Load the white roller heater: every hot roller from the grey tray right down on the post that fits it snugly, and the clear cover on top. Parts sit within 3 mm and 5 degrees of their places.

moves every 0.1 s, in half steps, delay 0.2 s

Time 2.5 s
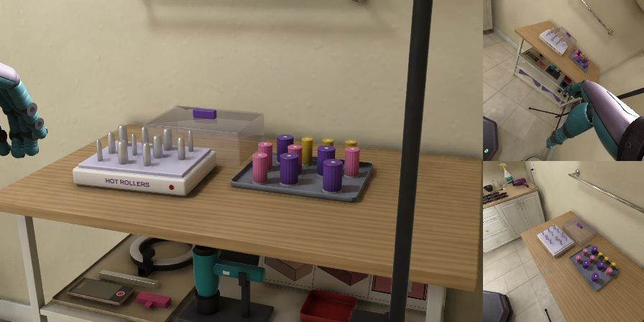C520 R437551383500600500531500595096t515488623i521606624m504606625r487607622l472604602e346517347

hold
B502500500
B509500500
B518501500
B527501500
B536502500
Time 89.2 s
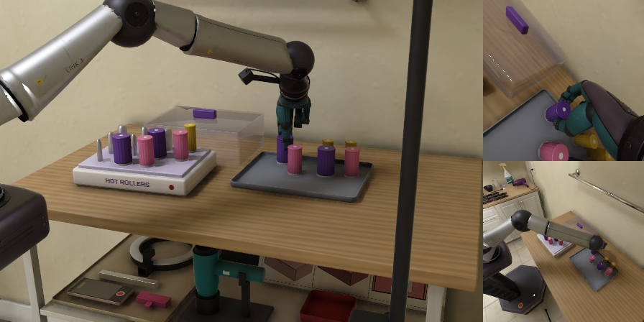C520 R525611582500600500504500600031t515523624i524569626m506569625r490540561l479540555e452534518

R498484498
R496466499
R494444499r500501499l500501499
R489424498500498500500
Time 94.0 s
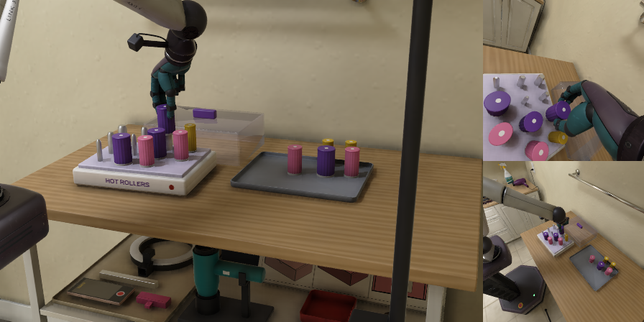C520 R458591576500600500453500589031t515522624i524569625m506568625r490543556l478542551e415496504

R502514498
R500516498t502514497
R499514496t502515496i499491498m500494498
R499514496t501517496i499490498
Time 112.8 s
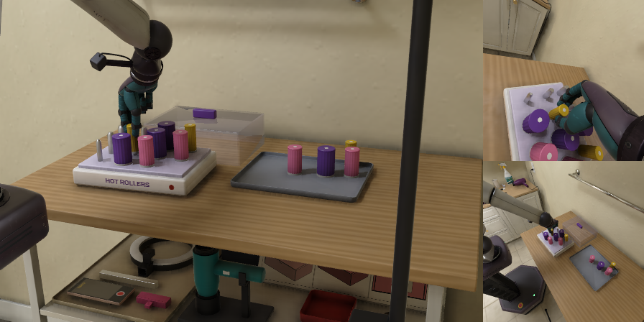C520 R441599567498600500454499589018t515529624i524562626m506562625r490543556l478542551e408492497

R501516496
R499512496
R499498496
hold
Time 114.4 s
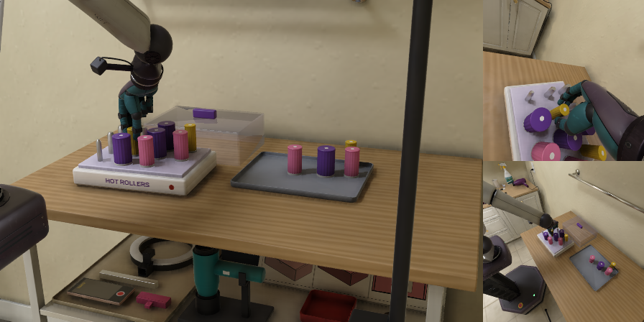C520 R441600567498600500454499589028t514525624i524567626m507568625r490542556l478541551e409492498

Rl501499506
Ri500499500r500500502l501499504
Rr500500502l500500503
Rr500500502l500500502
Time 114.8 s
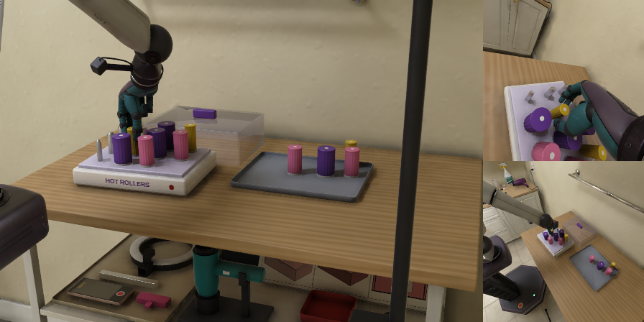C520 R441600567498600500454499589035t515522624i524572625m507572625r490540562l478540557e409492498

Rr500500502
Rr500500502
R500498498i500501500
R499486496l501500500
R499470496
R499444496
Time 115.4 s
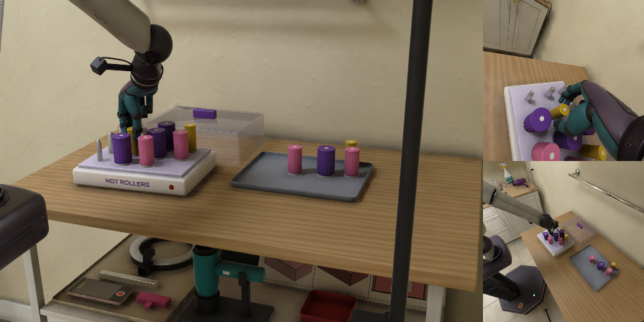C520 R441600567498600500454499589035t515522624i524571625m507572625r490540566l478539559e409492498

R505426497
R537426501500506500500
R574440503500514500500
R609462504500528500500
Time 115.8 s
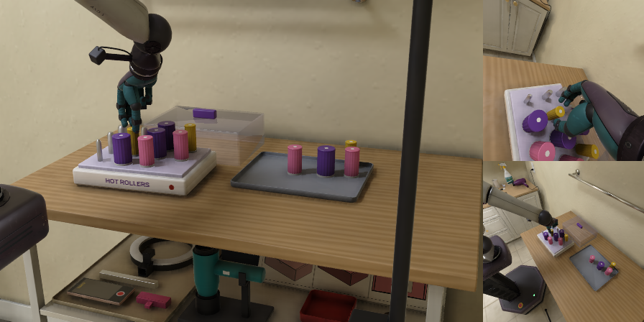C520 R441594567498600500454499589035t515522624i524572625m507572625r490540566l479539559e406490495

R625478503498538500500
R631486502500546500500
R629490502500548498500
R631494502500550498500
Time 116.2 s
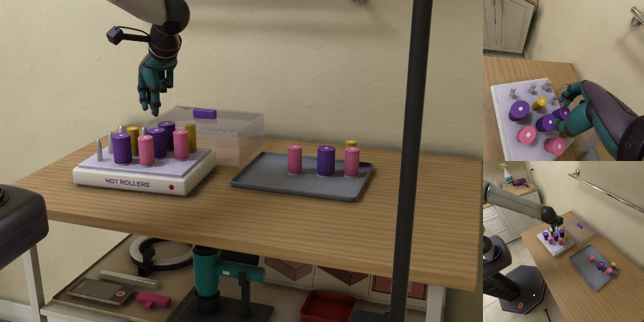C520 R455586568498600500465499594035t515522624i524572625m507572625r490540566l479539559e409491496

R631496504500550498500
R632500506500550498500
R630502506500550498500e541532543
R630502506500550498500e542536545
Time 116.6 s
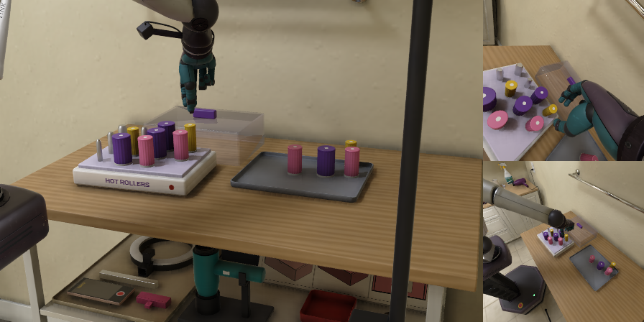C520 R476585568498600500491500600035t515522624i524572625m507572625r490540566l479539559e415494500

R628502507500550498500e542540545
R628504507500550498500e546544544
R628506507502550498500e548548543
R629508504502550498500
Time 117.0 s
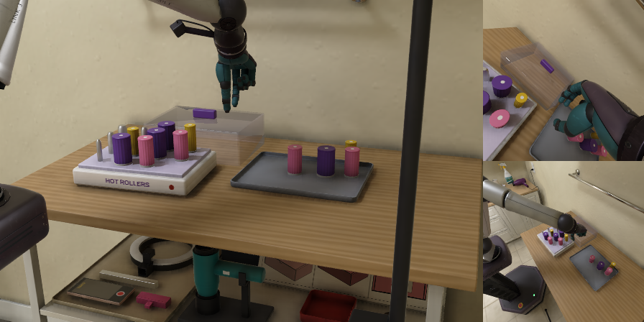C520 R496585569498600500518501598035t515522624i524572625m507572625r490540566l479539559e422500507

R630510506500550498500
R628510507500550498500
R628510507500550498500
R627514505500550498500
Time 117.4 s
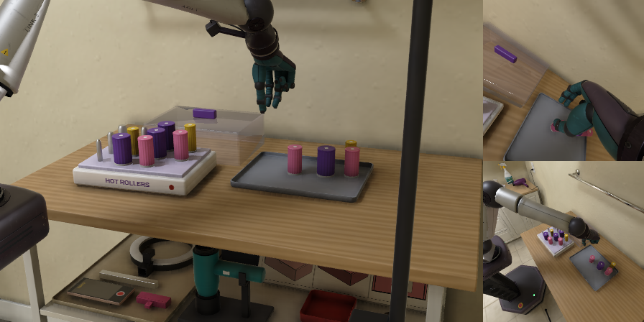C520 R517586570498600500544501590035t515522624i524572625m507572625r490540566l479539559e430508513

R629520502500550498500
R627528503500550498500
R625534503499550496500
R609544504500544498500
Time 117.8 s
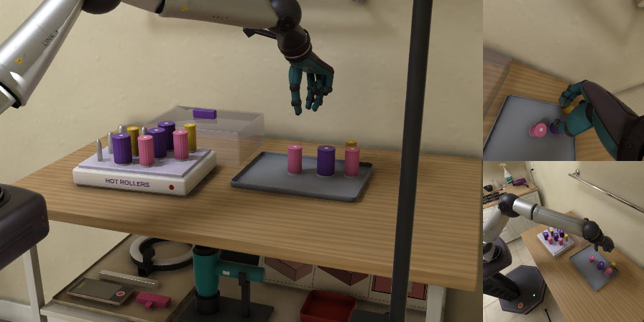C520 R538589571498600500567501574035t515522624i524572625m507572625r490540566l479539559e440521520

R590554502500536498500
R564560501502522498500
R539556500502512498500
R518538500
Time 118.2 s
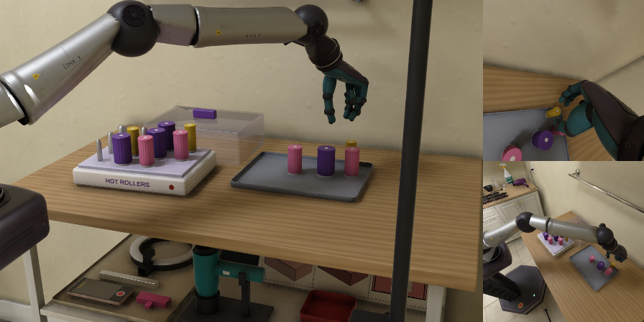C520 R557595571499600499583501555035t515522624i524572625m507572625r490540566l479539559e453541521

R506520499
hold
hold
hold
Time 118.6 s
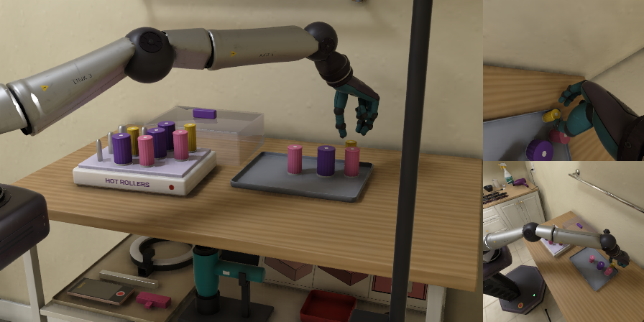C520 R562603572499600500586501551035t515522624i524572625m507572625r490540566l479539559e458550520

hold
hold
hold
R494496499
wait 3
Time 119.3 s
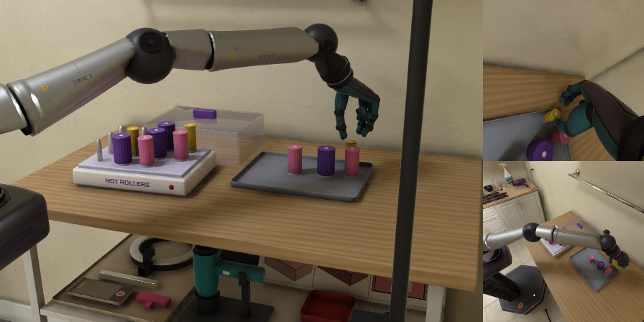C520 R562603572500600500586500551035t515522624i524572625m507572625r490540566l479539559e458550520

hold
R497504496
R497512495
R496524493
R495532495
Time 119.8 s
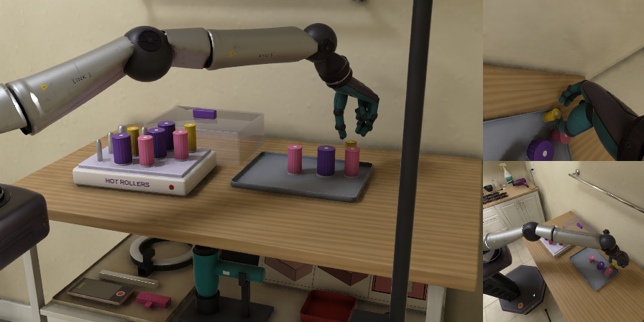C520 R562603572500600500586500551035t515522624i524572625m507572625r490540566l479539559e458549520

R495538497
R496538499
R496528499
hold
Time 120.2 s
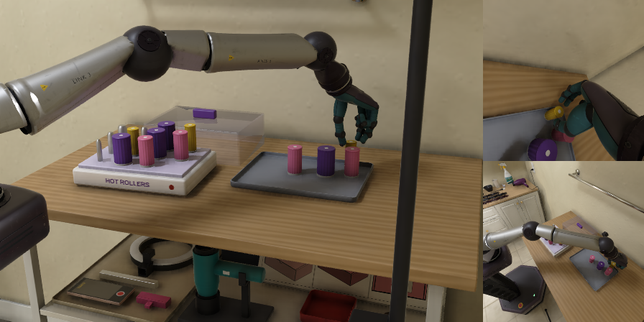C520 R561608571500600500586500551035t515522624i524572625m507572625r490540566l479539559e457550521

hold
hold
hold
Rt500505500i500496500m500495500
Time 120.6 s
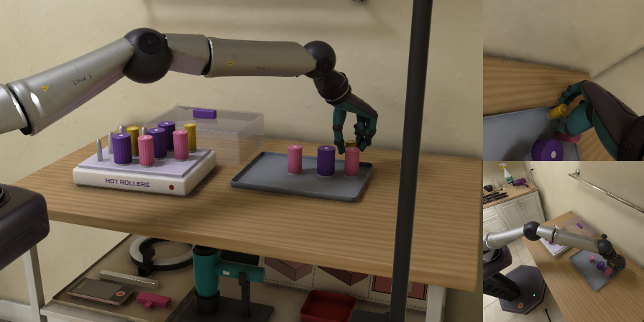C520 R561611571500600500586500551035t515522624i524572625m507572625r490540566l479539559e457551522

hold
Ri500496500m500495500
Rt500504500i500496500m500495500
Ri500496500m500495500
Rt500504500i500496500m500495500
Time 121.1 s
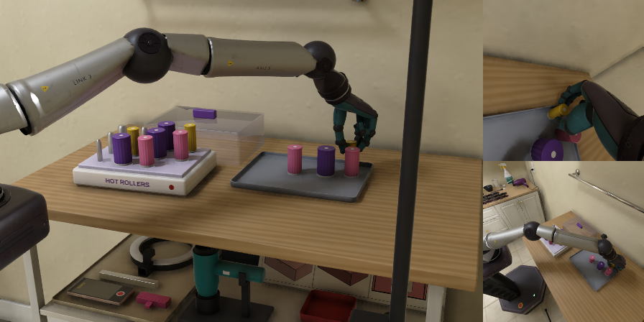C520 R561611571500600500586500551026t515526624i524568625m506566625r490540566l479539559e457550522

Rt500499500i500495500m500499500
Ri500495500
Rt500503499i499499500m500497499
Rt501512498i499498499m500494498r500500499l500500499
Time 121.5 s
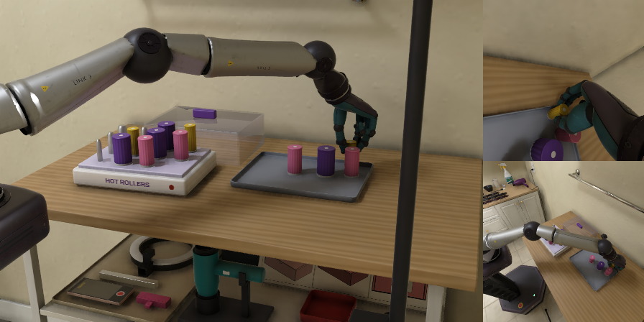C520 R561611571500600500586500551021t515527625i524563626m507563626r490540566l479539559e457550522

Rt501513497r500500497l500500497
Rt501513497i499496498m499495498l501500497
Ri499494498m499494497r500500497
Rr500500497l501501498
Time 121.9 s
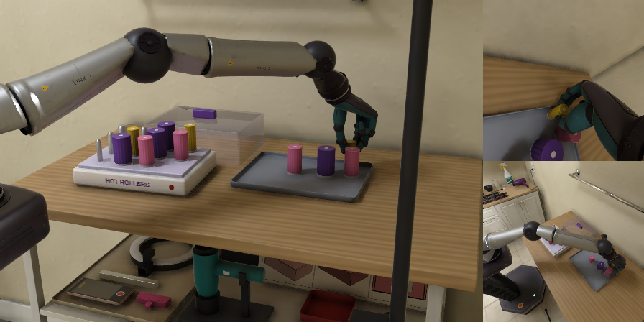C520 R561611571500600500586500551019t516529624i524564625m507562625r490540564l479540557e457550522

Rt500512497l500500498
Rm500494498r500500497l500500498
Rt500513496r500501497l500500498
R498488498t500514496l500501498
R495474497i499494498m500493497r500501498l500501498
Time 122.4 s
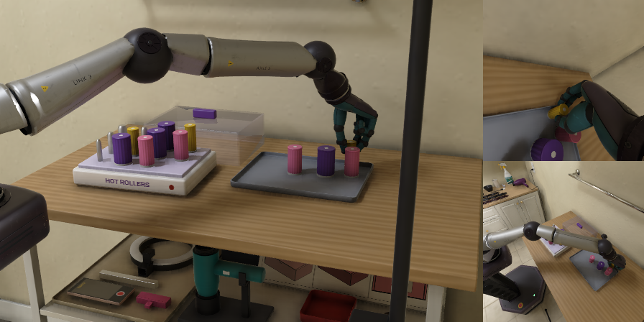C520 R561611571500600500586500551018t515529624i523563625m506562625r490540560l479540554e457551522

R491452498i499493498r500501498l500501498
R483434495e479464508
R471414496t501514496r500501499l500501499
R460398496500496500500t501515496m499492497r500501499
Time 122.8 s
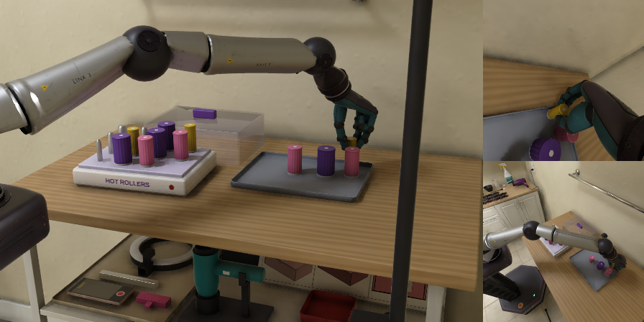C520 R561609571500600500586500551018t515530624i523563625m506562625r490541557l478541552e457549522

R448390494500488500500
R439390492500476500500t501515495
R425398491500466500500t501516495i499492498
R408414488500460500500
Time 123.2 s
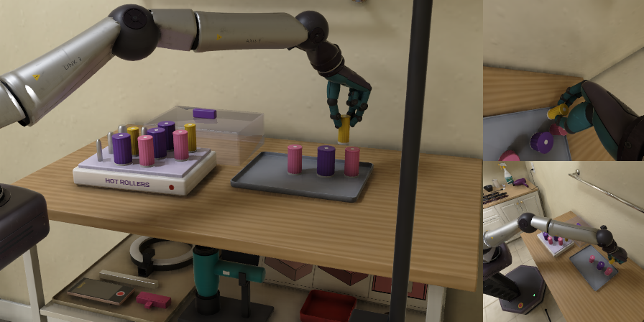C520 R556594570500600500585500552018t515530624i523563625m506562625r490542556l478542551e451539523

R394430489500458500500
R385448488498458500500
R381462487498458500500
R381472487498458500500e430422465
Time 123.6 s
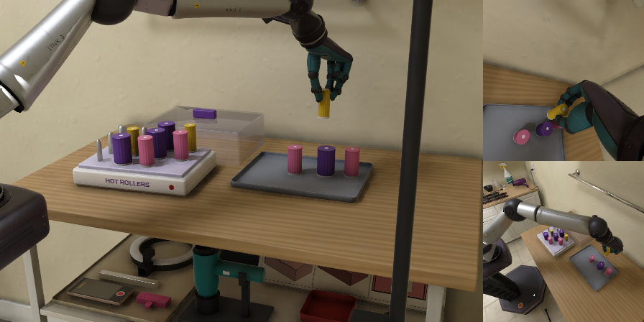C520 R543580569500600500573500568017t515530624i524563625m506562625r490542556l478542551e441522520

R379478486500458502500e431430461
R377482486500458502500
R373486487500456502500
R371488485500456500500
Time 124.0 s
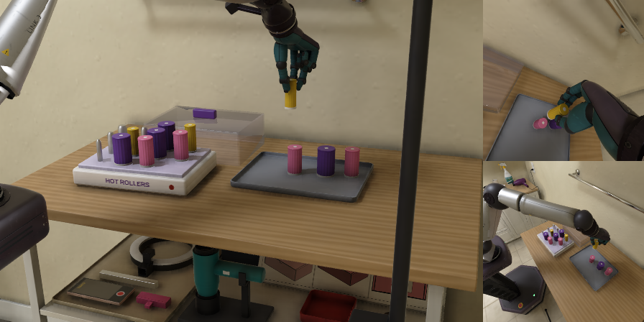C520 R525575567501600499556500583017t515530624i524563625m506562625r490542556l478542551e429508514

R371490485500458500500
R371494487500458502500
R373498487500458502500
R372500485498458502500
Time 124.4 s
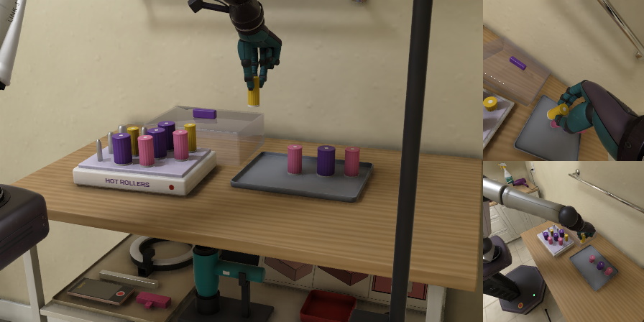C520 R505573566501600500535500594017t515530624i524563625m506562625r490542556l478542551e419499506

R372502483498458500500
R370502481498458500500t500515495
R372504483500458500500
R371506485500456502500
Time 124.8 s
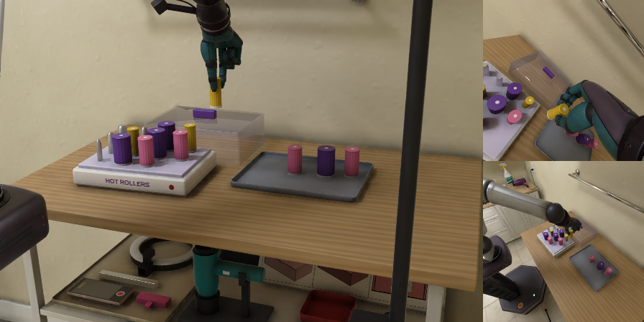C520 R484573564500600500513500599017t515530624i524563625m506562625r490542556l478542551e410492498

R374508485500456502500
R374512485500456502500
R376512484500458502500
R377514486500458500500
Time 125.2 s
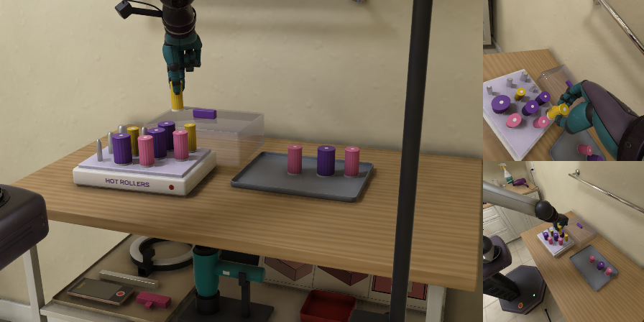C520 R464574562501600500489500599017t515530624i524563625m506562625r490542556l478542551e403489490

R377516486500460500500
R377522486500460500500
R383528485498468502500
R397534486
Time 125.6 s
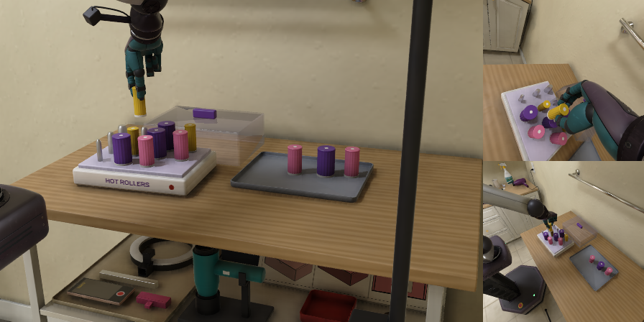C520 R444576560501600500467500594017t515530624i524563625m506562625r490542556l478542551e397487483

R418540488
R445542491
R468536494
R485522497
